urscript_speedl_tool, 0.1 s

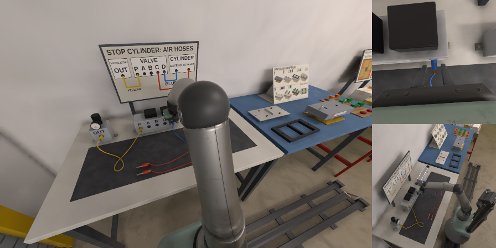R -80 477 613, -14 91 39, 94 0 33, 31. Base. Head -18 39. Camera 1398, 0 63 78, 100 0 0

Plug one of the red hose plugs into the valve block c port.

speedl(in_tool([-0.087, -0.100, -0.120, 0.26, 0.00, -0.57]), a=5)
rq_move(182)
set_base([0.000, 0.000, 0.00])
set_head([0.00, 0.00])
